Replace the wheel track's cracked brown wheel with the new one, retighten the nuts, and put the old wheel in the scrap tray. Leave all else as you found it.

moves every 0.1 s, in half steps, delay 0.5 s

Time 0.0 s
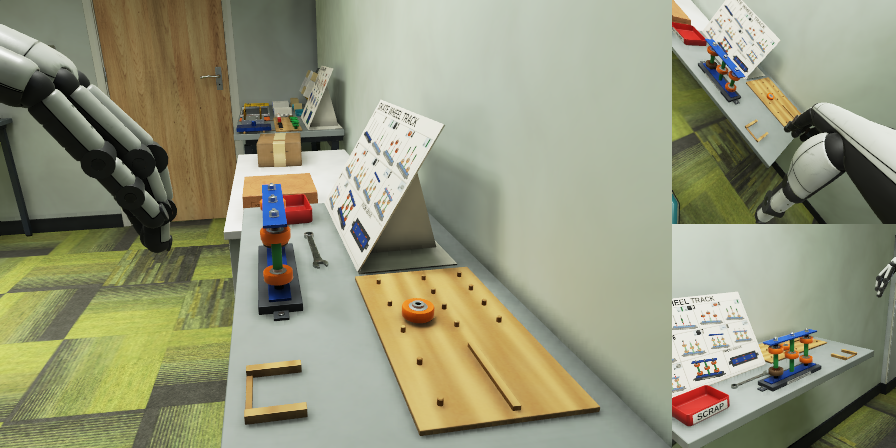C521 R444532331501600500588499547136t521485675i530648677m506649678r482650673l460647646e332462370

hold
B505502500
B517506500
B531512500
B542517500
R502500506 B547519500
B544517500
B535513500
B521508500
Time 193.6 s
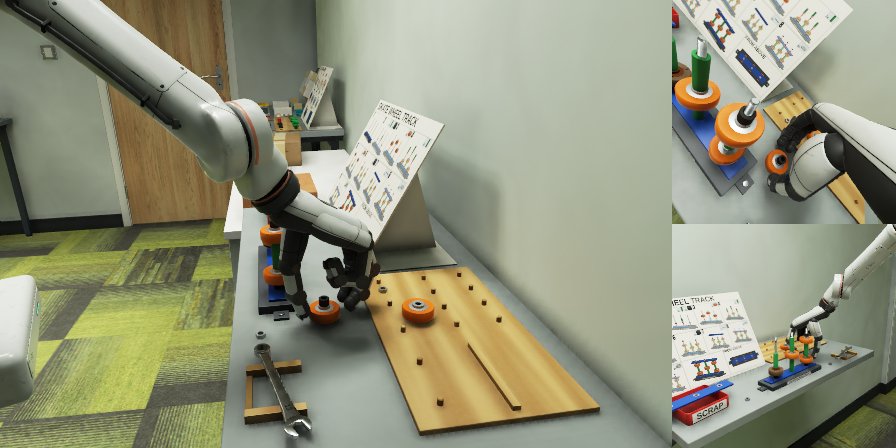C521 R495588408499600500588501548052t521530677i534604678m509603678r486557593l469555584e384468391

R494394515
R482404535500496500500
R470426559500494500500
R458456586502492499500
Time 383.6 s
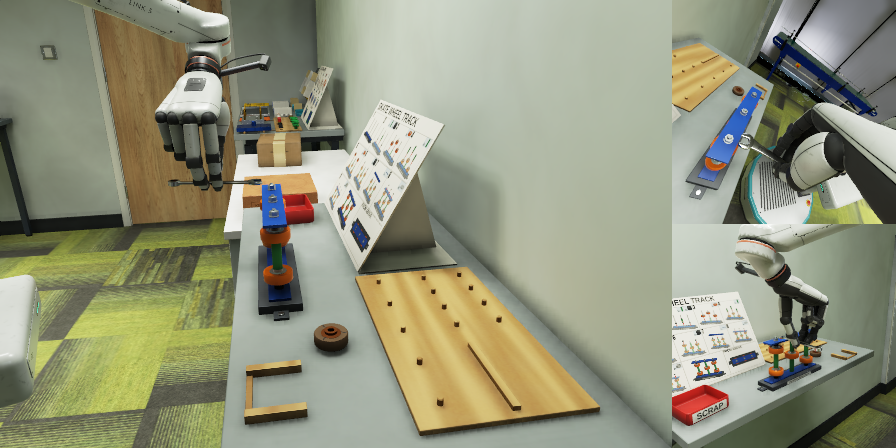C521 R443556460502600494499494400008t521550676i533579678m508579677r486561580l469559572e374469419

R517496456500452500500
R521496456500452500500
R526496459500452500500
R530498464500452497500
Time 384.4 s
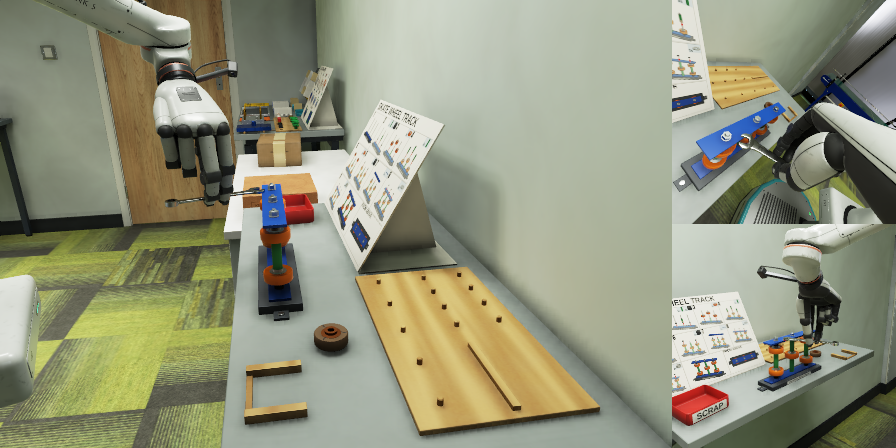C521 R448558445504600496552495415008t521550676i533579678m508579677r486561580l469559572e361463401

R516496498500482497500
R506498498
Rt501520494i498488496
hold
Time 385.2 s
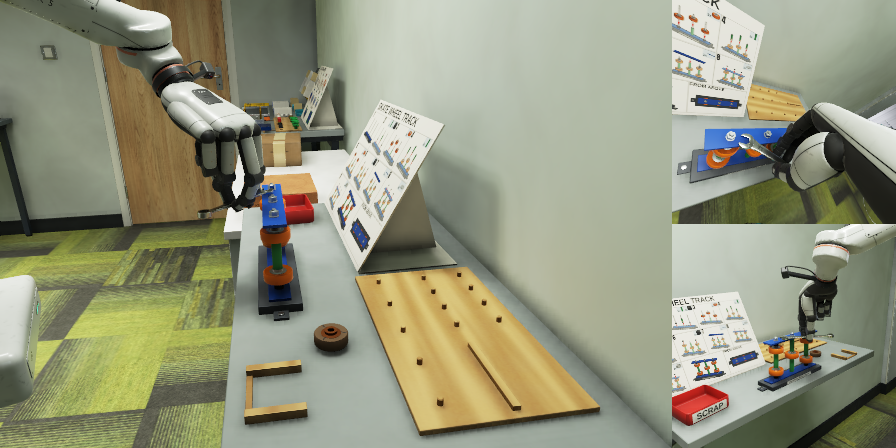C521 R458558439506600498585494448008t521550676i533579678m508579677r486561580l469559572e349462389

R507500522
R504498512
R500498503503500500500
R494498502502506499500
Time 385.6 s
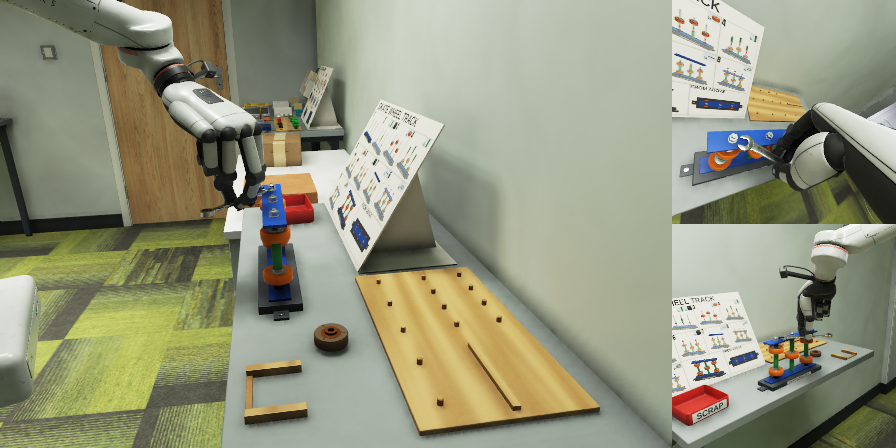C521 R459557441507600499584494447008t520549677i533578678m508579677r486561580l469559572e350462390

R491498505502516499500
R486500508500524500500
R484500512500528500500
R484500515500530500500
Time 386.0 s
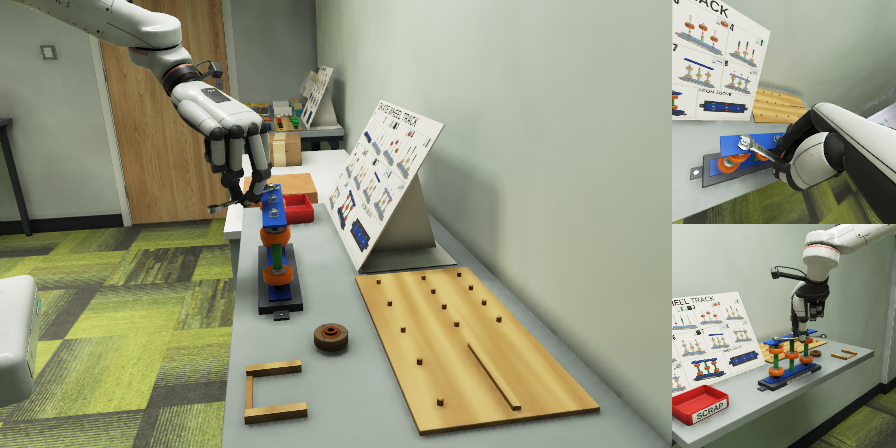C521 R460558445506600499584494447008t520549677i533578678m508579677r486561580l469559572e354462393

R484498515500532500500
R485500517498532501500
R485500517500530503500
R491500512501518502500
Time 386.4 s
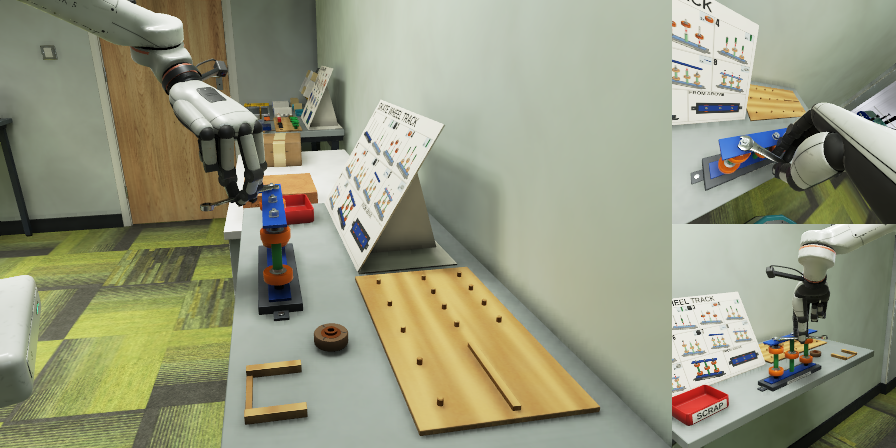C521 R458558446507600499576494435008t520549676i533578678m508579677r486561580l469559572e355462395

hold
hold
R497498505500504500500t504519494i498487495m500488495
R493498508500510500500
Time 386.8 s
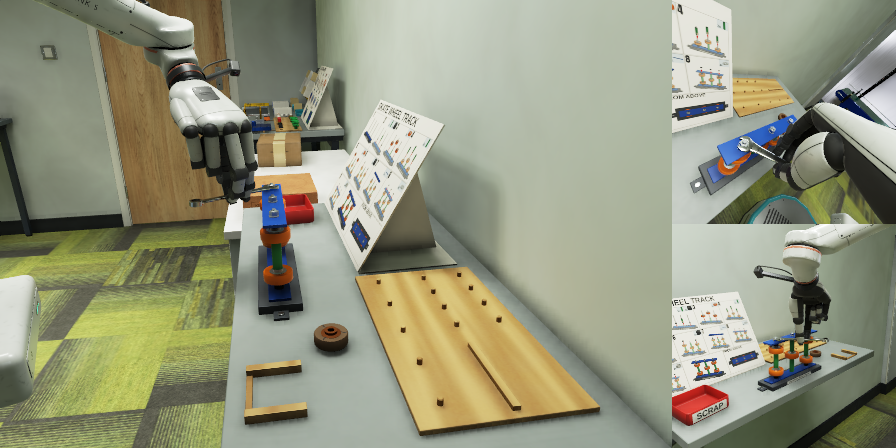C521 R455558449507600497559494419008t520550676i533579678m508580677r486561580l469559572e361463401

hold
hold
R500498503
hold
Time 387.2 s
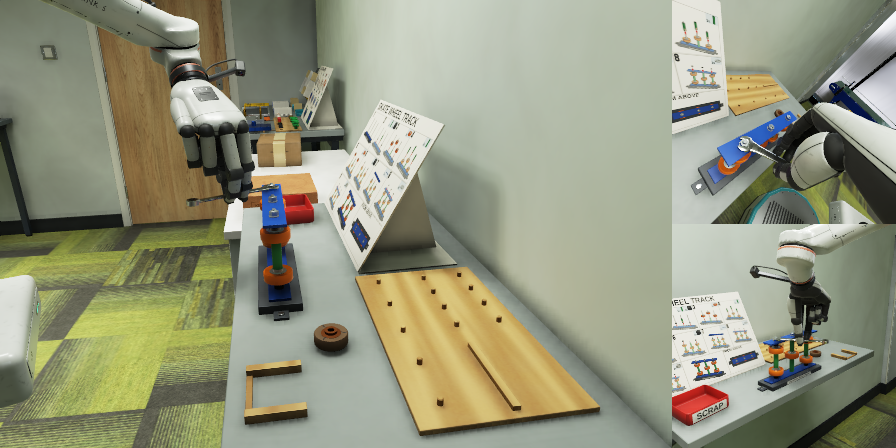C521 R454558450506600497553494415008t520551676i533579678m509580678r486561579l469559572e363463404

hold
R498498507500504500500
R496498508500508500500
R496498508503506500500
R499498506503502500500
hold
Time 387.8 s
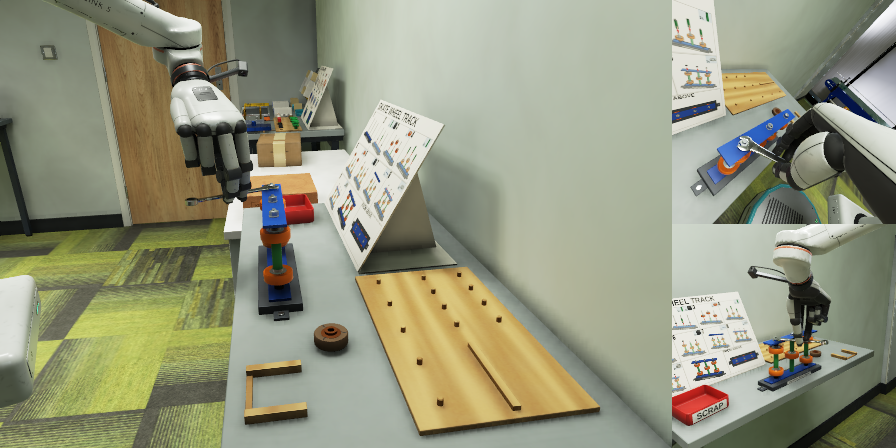C521 R454558450506600496550494414008t520551676i534579678m509580678r486561579l469559572e364464405

R500498503500500500500
Rt504518494i497487494
hold
R498498507500504500500
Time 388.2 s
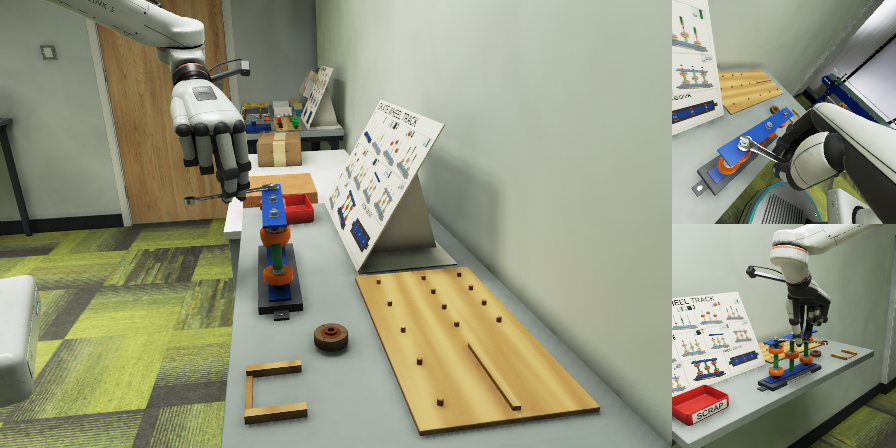C521 R453558451506600497547494412008t520551676i534579678m509580678r486561579l469559572e365464406

R497498510500508500500
R499498508502506499500
R499498506502502499500
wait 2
R499498506500504500500
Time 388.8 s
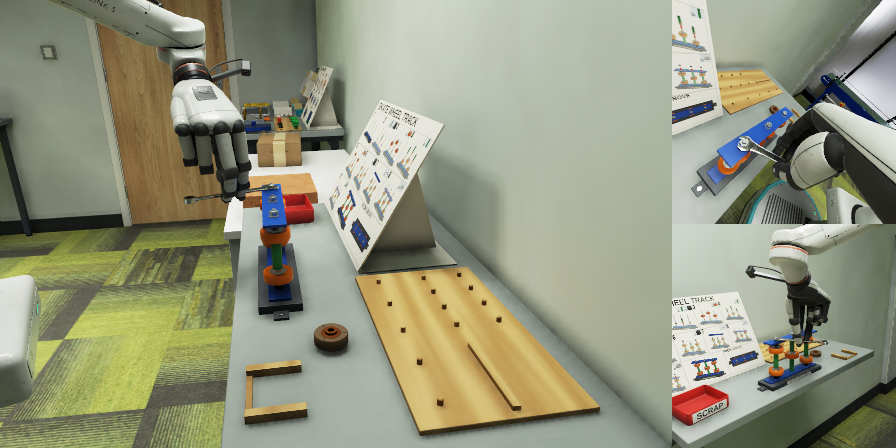C521 R453558451505600496545494411008t521551676i534579678m509581678r486561579l469559572e366464407

R497498510500508500500t505518494m498487494
R497498510502506499500
hold
hold
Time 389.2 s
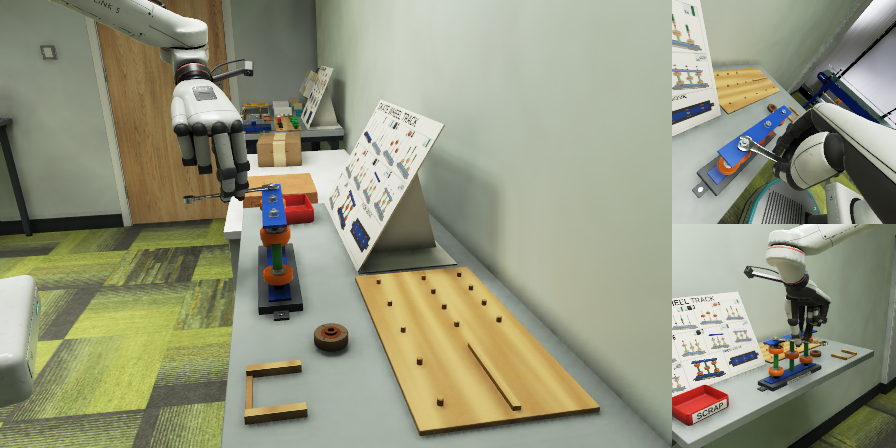C521 R453558452506600496542494410008t520551676i534579678m509581678r486561579l469559572e366465408

R498498507501500502500
hold
hold
R498498504502498499500
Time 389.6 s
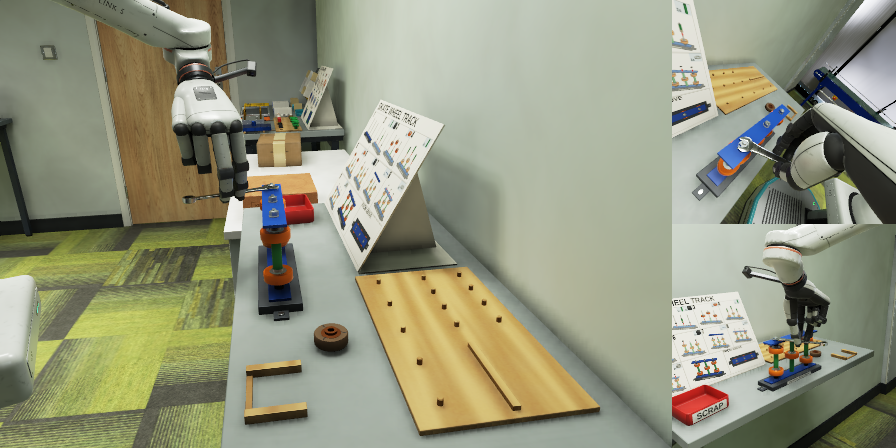C521 R453558452506600495538494408008t520551676i534579678m508582678r486561579l469559572e367465409

R500498503502494499500t506516495i496485495m500485493
R501498502502492499500
R500498500501492502500
R502498499501492502500
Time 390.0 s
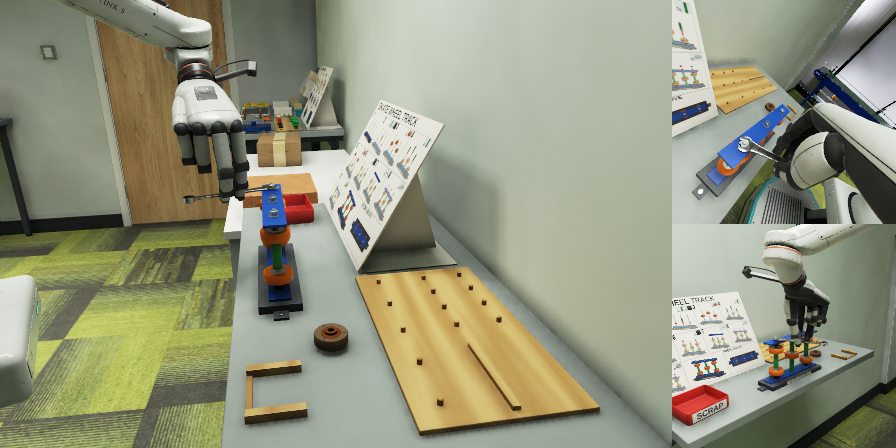C521 R453558452505600495539494408008t520551676i534579678m508582678r486561579l469559572e368465410

R502498499502494499500
R500496497502494499500
R498496494t505519494i498487494m499488494
R489498486500498500500
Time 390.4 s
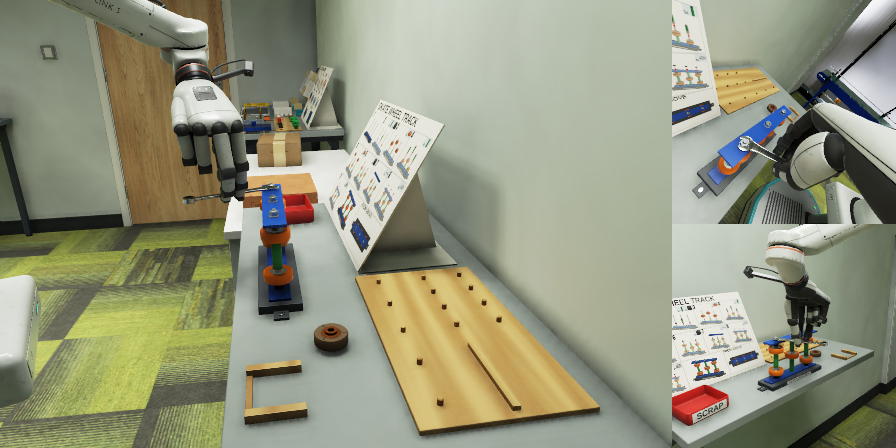C521 R453558452506600496542494410008t521551676i533579678m509581678r486561579l469559572e367465408

R480498478
R471494469500502500500t501520493m499490495
R465492462500506500500
R472492461500520500500
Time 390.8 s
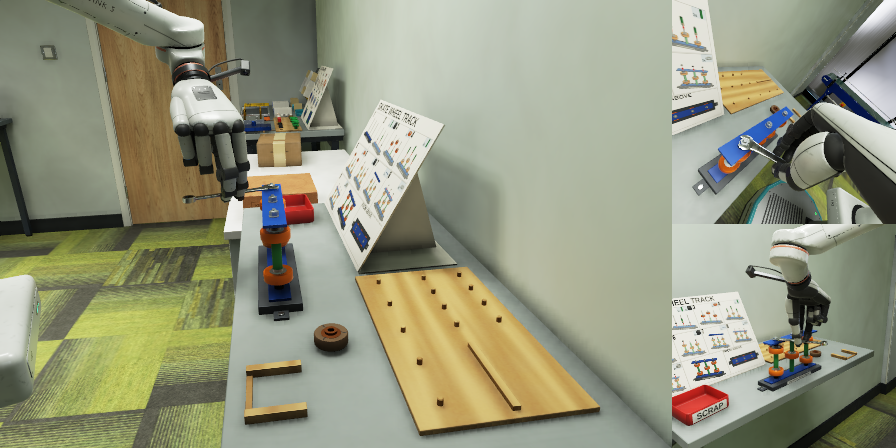C521 R453558451506600497547494412008t522549677i533578678m509579677r486561579l469559572e365464407

R482494461498536501500
R492498463498542501500
R498500468498540501500
R511502481498530501500t500522493i498489496m499492496
